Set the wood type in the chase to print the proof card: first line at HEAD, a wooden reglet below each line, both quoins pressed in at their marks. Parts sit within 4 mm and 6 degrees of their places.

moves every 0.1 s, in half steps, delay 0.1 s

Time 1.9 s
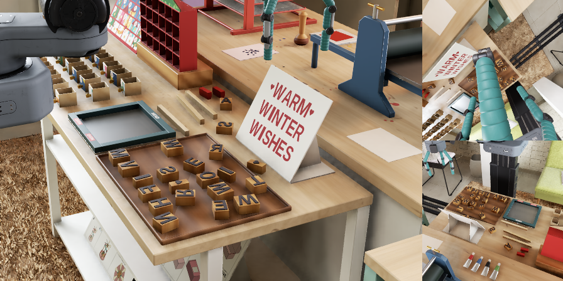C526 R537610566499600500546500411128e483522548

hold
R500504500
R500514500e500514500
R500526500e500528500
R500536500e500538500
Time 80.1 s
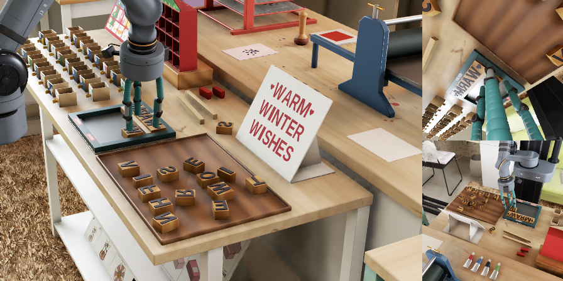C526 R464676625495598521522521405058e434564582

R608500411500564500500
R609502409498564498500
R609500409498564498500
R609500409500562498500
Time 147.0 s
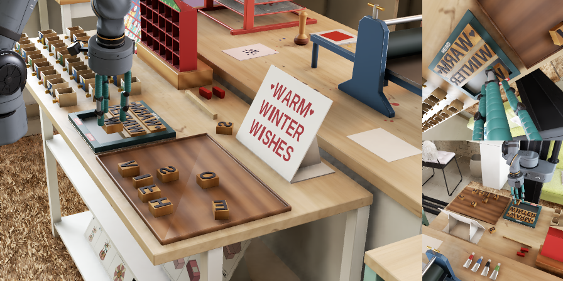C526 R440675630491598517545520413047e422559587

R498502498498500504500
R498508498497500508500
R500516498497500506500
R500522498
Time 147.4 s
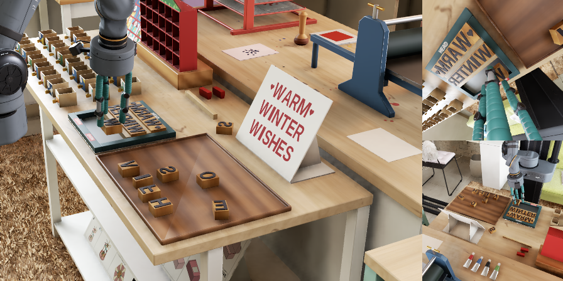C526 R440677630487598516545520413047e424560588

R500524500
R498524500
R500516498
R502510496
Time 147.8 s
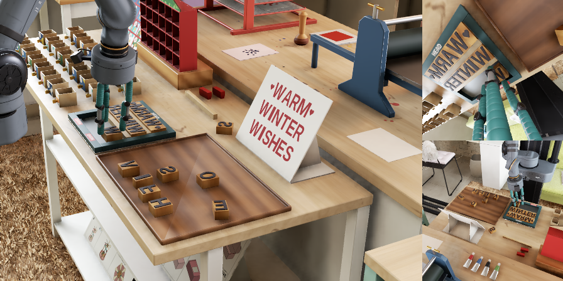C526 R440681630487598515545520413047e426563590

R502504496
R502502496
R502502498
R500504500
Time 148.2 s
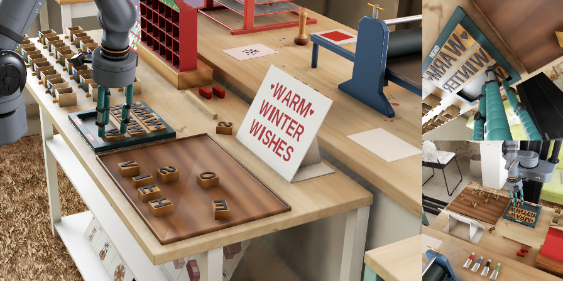C526 R441682629487598516545520413047e426563590

hold
hold
hold
R500500500500500500514
R500500500500500500506
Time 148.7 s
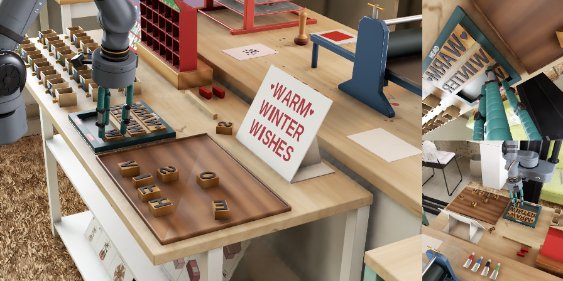C526 R441682629487598516545520413047e426563590

hold
hold
R500496500
R500488500
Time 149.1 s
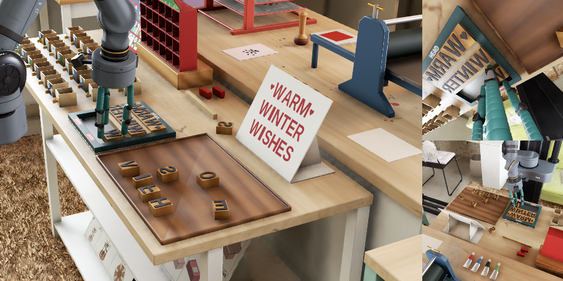C526 R441682629487598516545520413053e426563590

R505482488
R513476471500498500500
R525476444
R538484409500498498500
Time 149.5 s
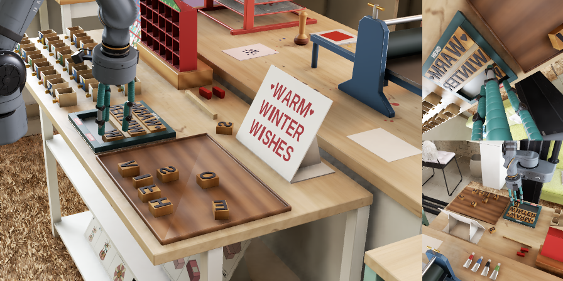C526 R444677623488598516546520413053e425560584

R549494384502496498500
R553498374502496498500
R554500372500496498500e511506427
R555502374e514512433
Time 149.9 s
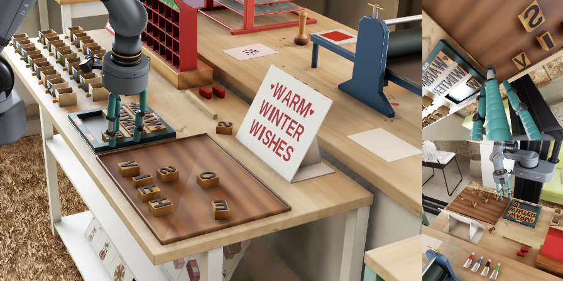C526 R455676597488598518548521415053e427560568

R548502388498498498500e521506446
R538506411500498498500
R525508446
R510506477
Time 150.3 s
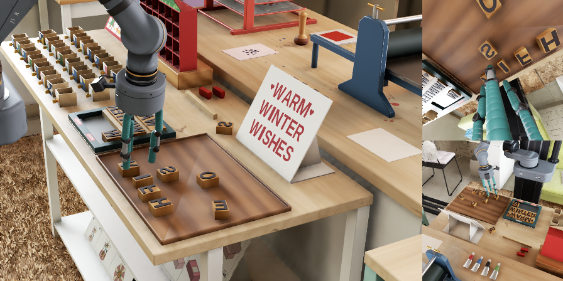C526 R463677578489597519549522416053e432562558

R503504494
hold
hold
hold
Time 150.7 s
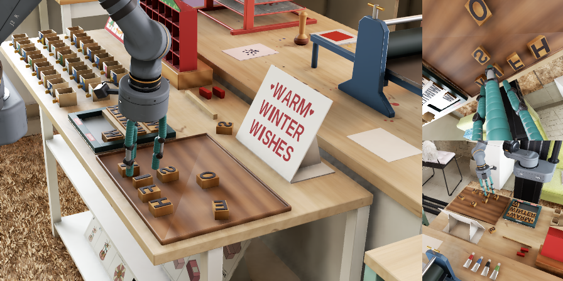C526 R463678576489598518550521416053e432562558

hold
hold
R500500502
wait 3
R500502502500498500500
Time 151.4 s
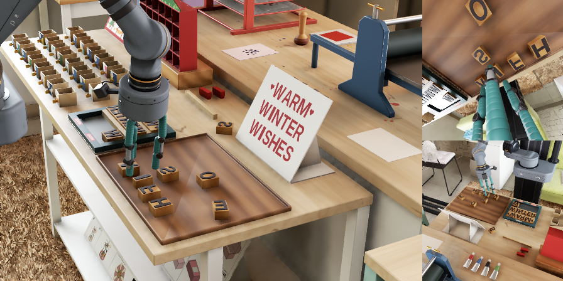C526 R463678577489598518550521416053e432562558

R498506504
R498512504
R500514500
R500516498
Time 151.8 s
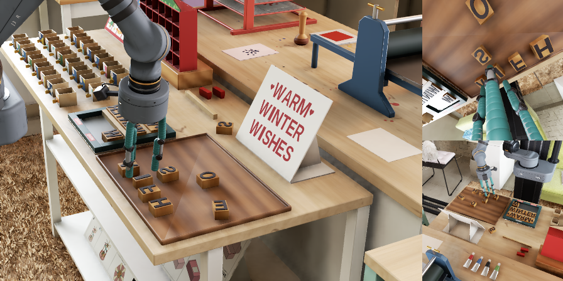C526 R463680577489598518550521416053e433563558

R500516500
R500512500
R500506500500498498492
R500502500
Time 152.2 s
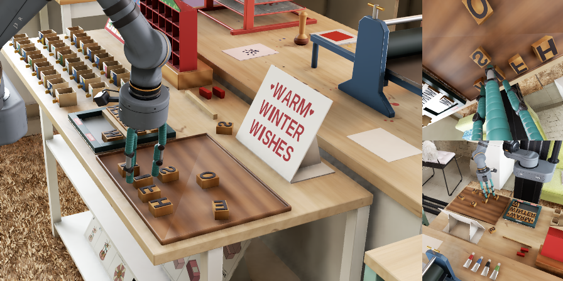C526 R463683577489598518551521417051e434564559

R500500500500500500500
hold
R500500500500500500494
R500492500
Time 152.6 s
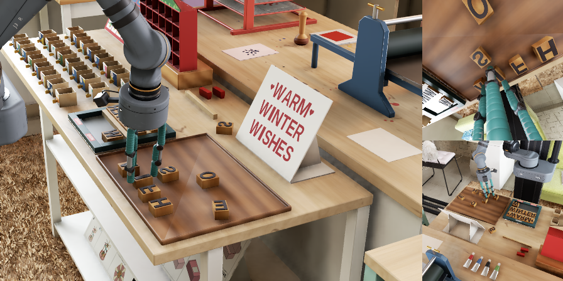C526 R463682577489598518551521417047e434564559

R498482502
R495470512
R488462527500502500505
R475462558
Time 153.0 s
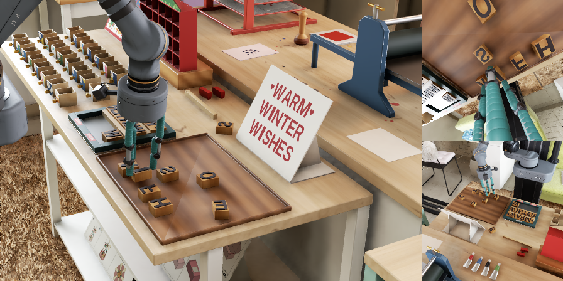C526 R462676580490598518550521416047e430560560

R462468589500502502500
R452482612500502502500
R447494624500504502500
R444500628502504502500
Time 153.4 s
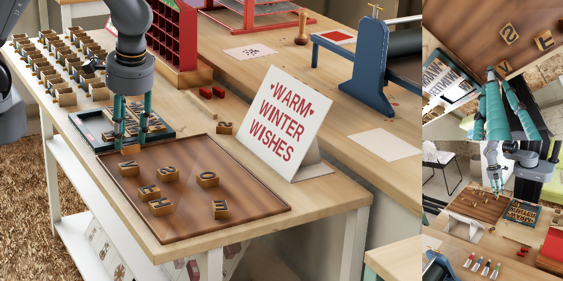C526 R450672606490598517548520415047e424556571

R442500627502504502500
R445500622e486506561
R450500614504504500500
R460506589
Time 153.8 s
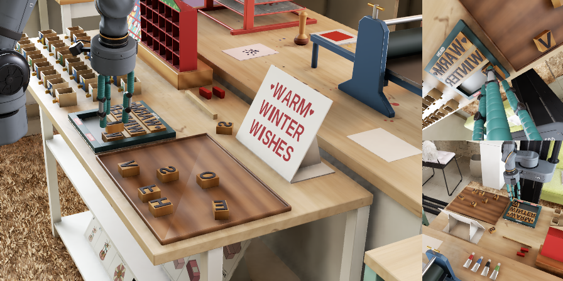C526 R439672631491598517546520413047e422557585

R474510562
R487512533502500502500
R497510512
hold
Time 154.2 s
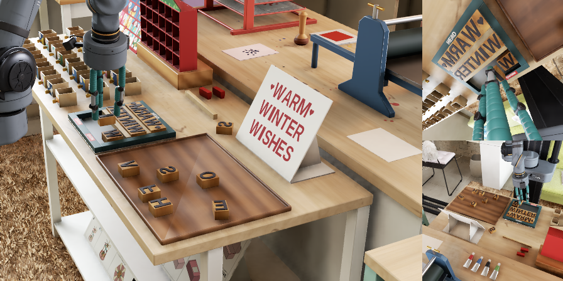C526 R436675637490598518546521413047e422558591

R502502498
hold
hold
hold
R498504500
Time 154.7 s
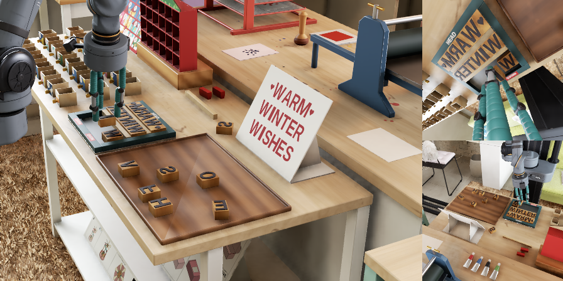C526 R436675637490598518545521413047e422558591

R498508502498500500500
R498516502
R500522500
R500524498
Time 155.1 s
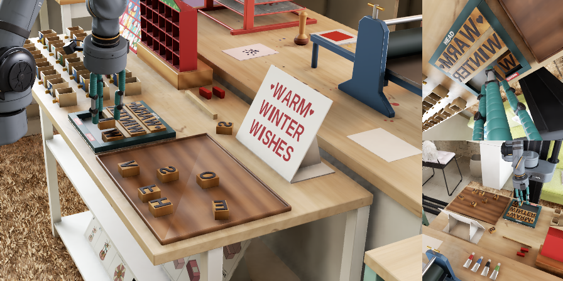C526 R436678637490598517546520413047e423560593

R502522498
R500518498
R502510498
R502506496
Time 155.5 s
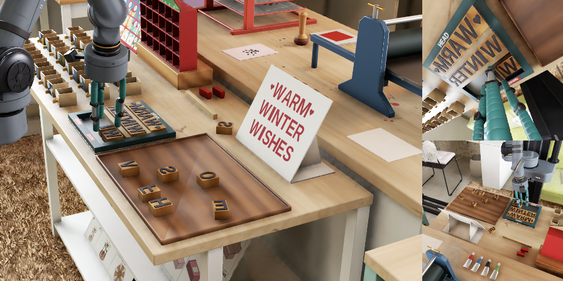C526 R436682637490598517546520413047e424562595

hold
R500502498
hold
R500502500
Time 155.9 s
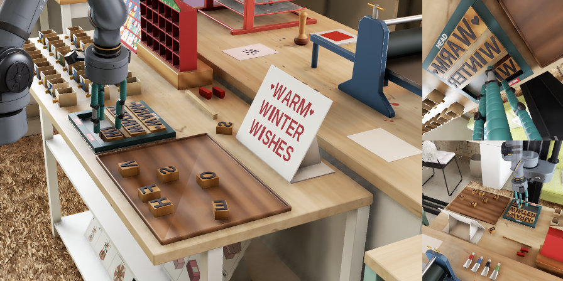C526 R436683637490598518546520413047e425562595

hold
hold
R500502500500500500515
R500502500500500500506
hold
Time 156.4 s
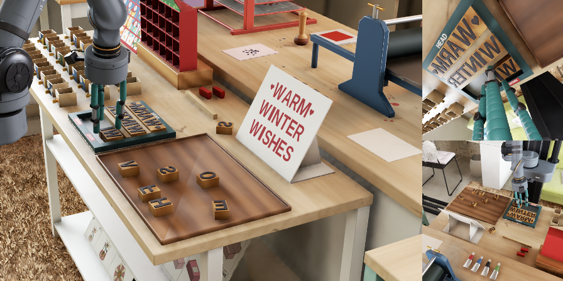C526 R436683637490598517546520413053e425562595

hold
R500496500
R500490500
R505482494
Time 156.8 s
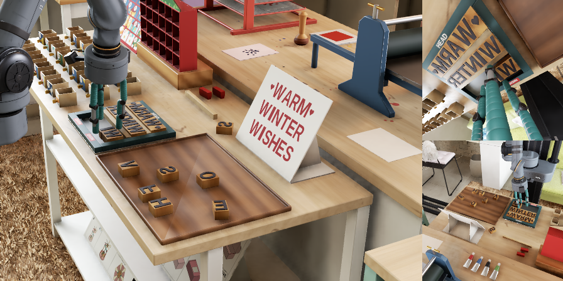C526 R437681636490598518546520413053e424562594

R514476483
R530476460500500500505
R550482432
R568490412500498500500
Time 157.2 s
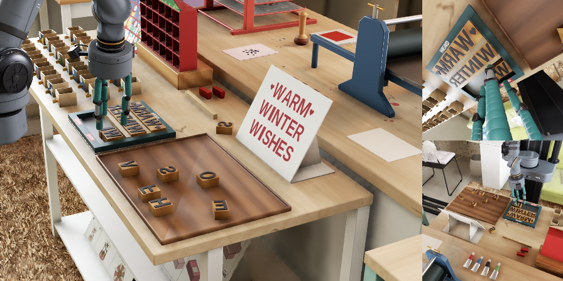C526 R443677628490598518546520413058e425559587

R577498401
R582500395
R584500391498498498500
R582502395e531520445
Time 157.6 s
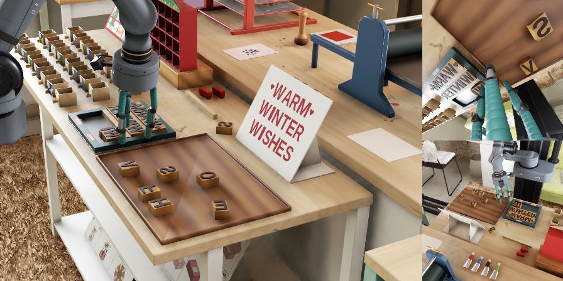C526 R460676605490598518547521414058e433560574

R577502401
R564502413
R548504438
R529506464498498498500
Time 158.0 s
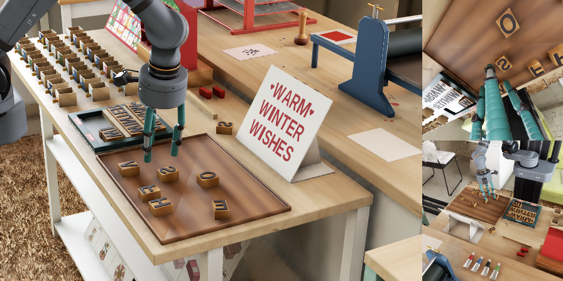C526 R475677586489598519547521415058e439565564

R513504487
R504504498
R502504500500500500500
R500502500
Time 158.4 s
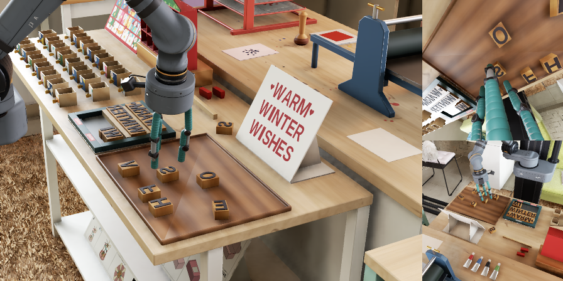C526 R476678585490598518548521415058e441566563

hold
hold
R500502502
R500506500
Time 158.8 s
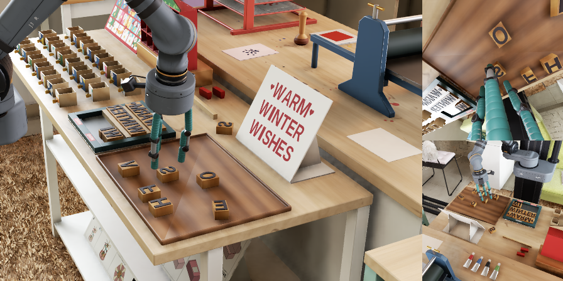C526 R476678585490598518548521415058e441566563

R498510500
R498514500
R500518500
R502518500
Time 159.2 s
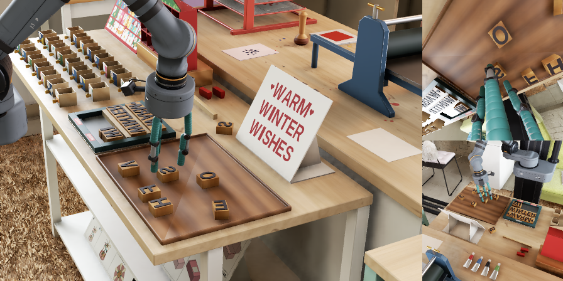C526 R476681585490598518548521415058e442567564

R502512500
R500506500500500500487
hold
hold
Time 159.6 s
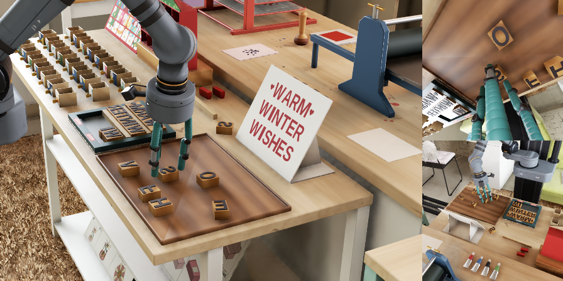C526 R476683585489598518548521415049e443568564

R500500500
R500498500500500500494
R500492500
R500484500
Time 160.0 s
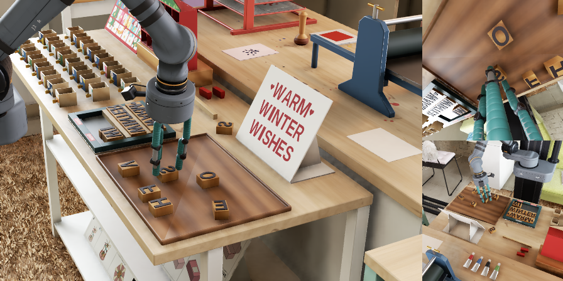C526 R476682585490598518548521415047e443568564

R498474502500496500500
R496464504500492500505
R491462509498484500500
R486466517498474500500
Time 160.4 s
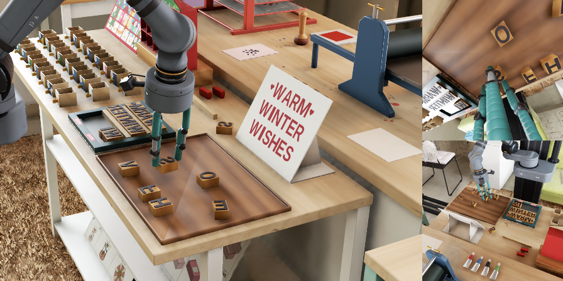C526 R475675586489598517554521418047e440564564

R480480526500458500500
R473494536500442502500
R464500543500426502500
R459500551500414500500
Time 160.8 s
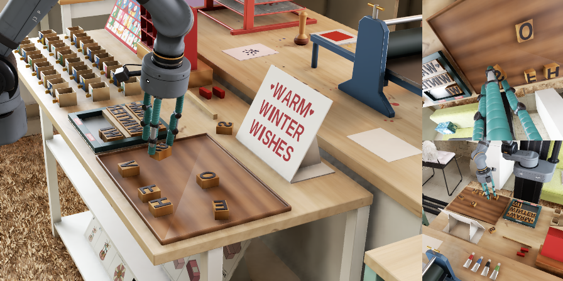C526 R469672593482598511583521448047e439562570

R455500554500406500500
R453500554498402500500
R455500556498402500500e485500559
R455500556500402500500e481502557
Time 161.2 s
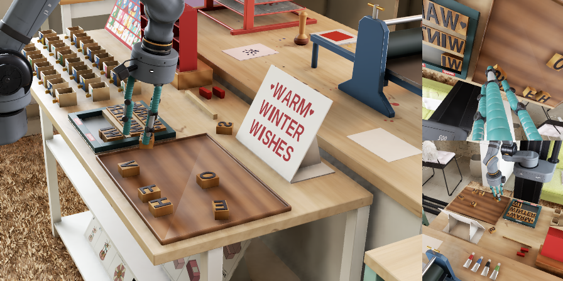C526 R459672605480598496596520518047e437561583

R455500556500402500500
R457500556500402500500
R459500557500404502500
R459500559500402502500
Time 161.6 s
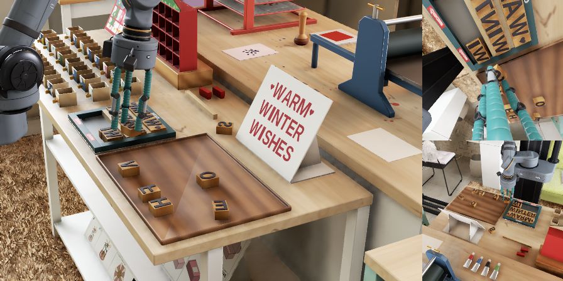C526 R449672619489598482550521584047e431560596

R459500559500402500500
R459500557500406500500
R463500551500414500500
R468500545500424500500e469502527
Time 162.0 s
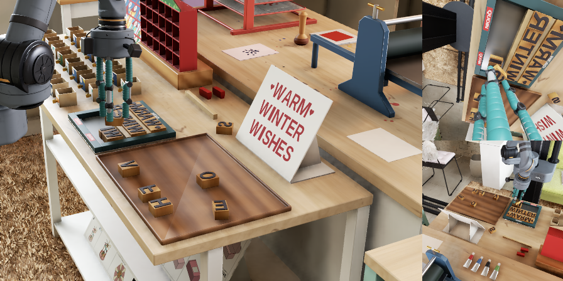C526 R441672630502598479492521597047e424559606

R475500538500440500500
R479502528502456500500
R488508517502472500500
R493514509500484502500
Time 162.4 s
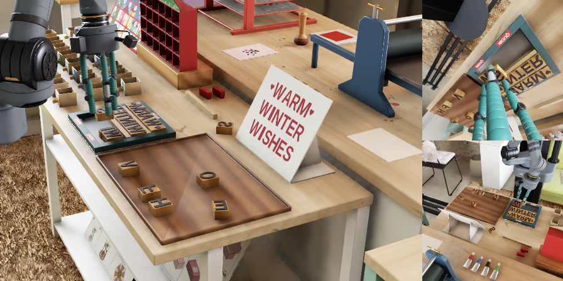C526 R437673636509598481456521587047e420559609

R497514506
R500510504
hold
R500502498
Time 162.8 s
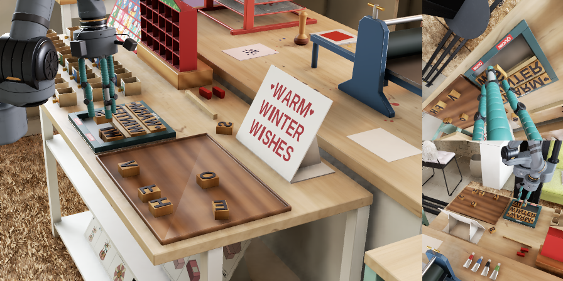C526 R437675637509598481455521587047e420560611

hold
hold
hold
R502502500498498500500
R506506499496498502500
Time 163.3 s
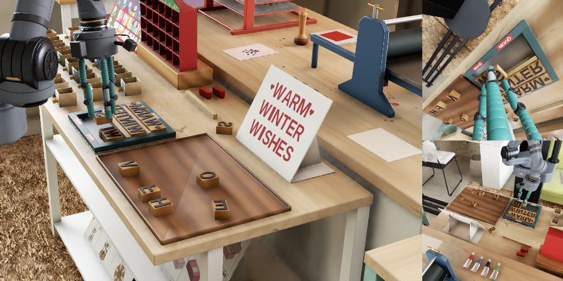C526 R437676637509598480454522586047e420561611

R506514501
R502520500
R500522500
R500520498
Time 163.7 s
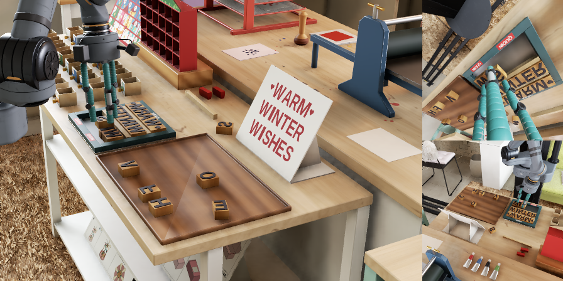C526 R437679637508597479454522586047e422563614

R500516498
R500510498
R502504498
R502500496
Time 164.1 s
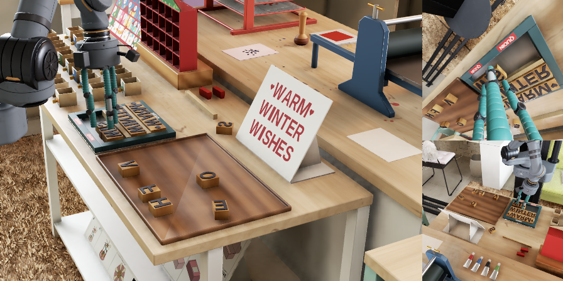C526 R438682636508597479454522586047e422564615

R502502496
hold
R500502498
hold
hold
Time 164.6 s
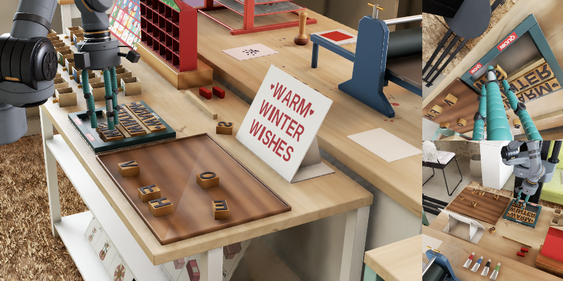C526 R438682636508598480454522586047e422564615

R500500498500500500514
R500500498500500500506
hold
R500500502
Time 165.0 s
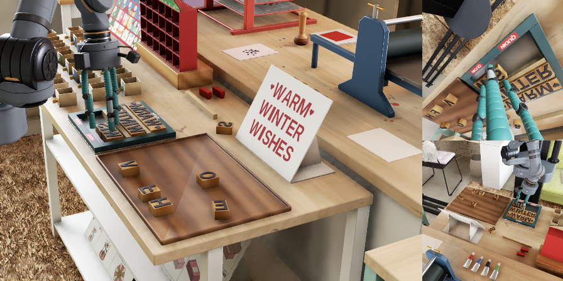C526 R438682635508598480454522586053e422564615

hold
R500494498500502500500
R503486494500506500505
R505480486500514500500
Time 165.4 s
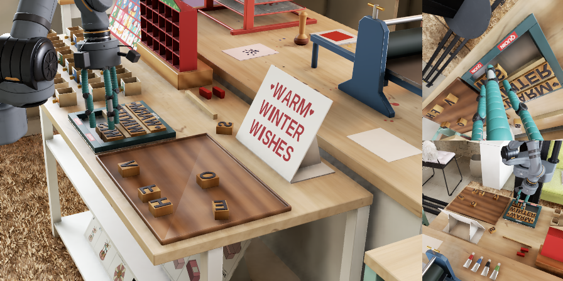C526 R438681635508598480456522587054e422563614

R510478475500524500500
R516480459500542500500
R523486444500558500500
R531494428500572500500e523500446
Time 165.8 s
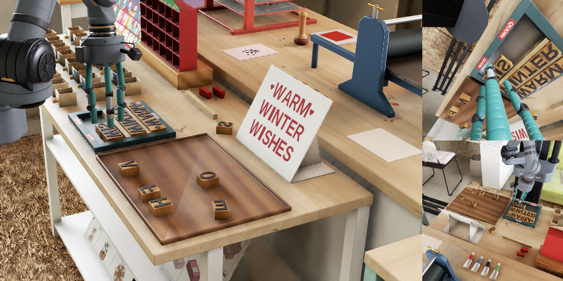C526 R441677627502598478484522596058e425561606

R534500417500584500500
R536500407500594500500
R539500405500600500500
R539500405500600500500
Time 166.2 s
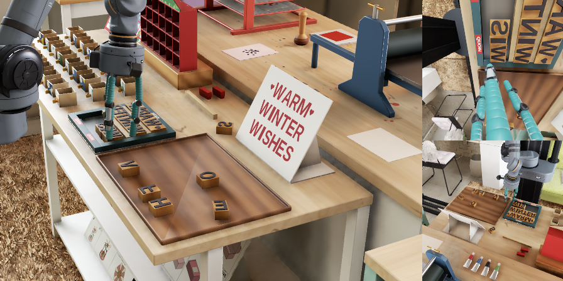C526 R449676607487598483551521583058e431561591

R539500405500598500500
R541500403498600500500
R543500405498600498500e513508419
R542500407498598498500e505510418
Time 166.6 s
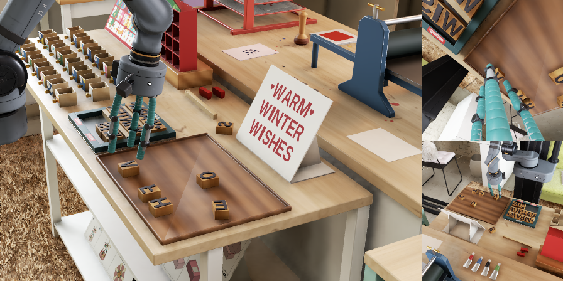C526 R458677587479598496595522524058e436561573

R541498405498598500500
R543500405498598500500
R544502412498596498500
R540500417498588498500
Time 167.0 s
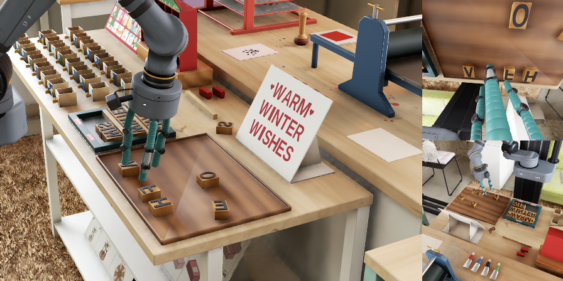C526 R467677566481598511585522452058e438564556

R535498425498578498500
R527500440500562500500
R522502456500546500500
R514502473498530498500
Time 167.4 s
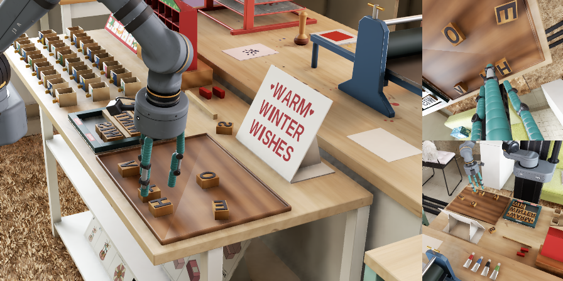C526 R474677552489598519549522416058e438566546

R507502485498516498500
R503504492
R502504496500502500500
R502504500
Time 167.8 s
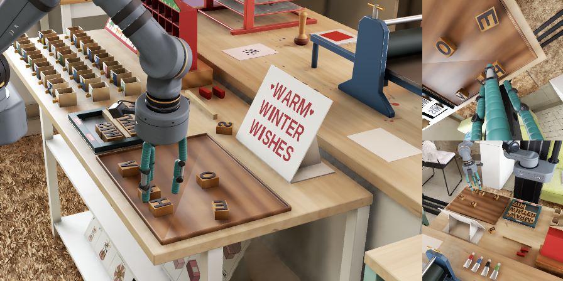C526 R475677551490598519545521413058e438566544

hold
hold
hold
R498502504498498500500
R498506504
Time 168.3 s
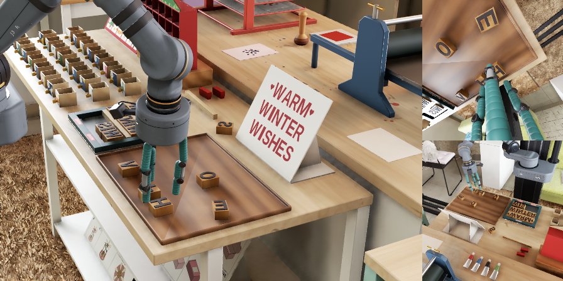C526 R475678551490598518546521413058e438566545

R500512504
R500516502
R500518500
R500516500e502512496
